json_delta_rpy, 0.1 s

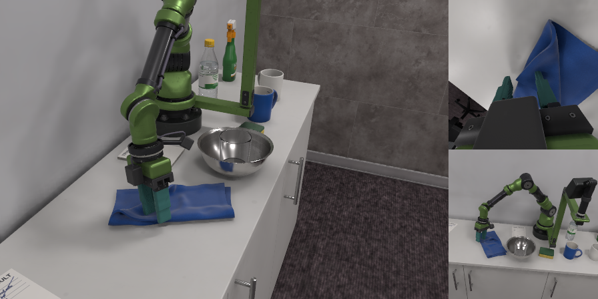R 446 167 760, 10 18 -98, -48 -85 -21, 44. Camera 1123 525 1332, -83 -27 -48, -33 94 4

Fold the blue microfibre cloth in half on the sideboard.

{"arm": {"position": {"x": -0.2, "y": -0.3, "z": -0.7}}}
